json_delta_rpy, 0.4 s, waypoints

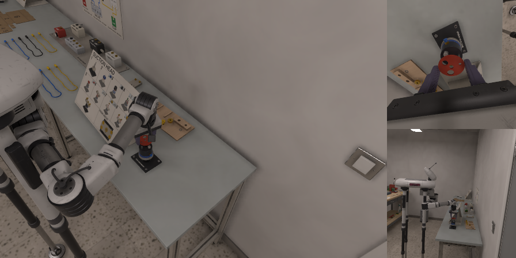R 503 -277 141, 11 15 -98, -90 44 -3, 55. Base. Camera -53 -735 935, 64 29 -71, 50 -86 10

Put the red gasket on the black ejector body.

{"arm": {"position": {"x": -0.8, "y": 0.7, "z": -10.4}, "rotation": {"roll": -0.1, "pitch": 0.2, "yaw": 0.0}, "grip": 0.41}, "base": {"forward": -0.1, "left": -0.1, "turn_left": 0.0}}
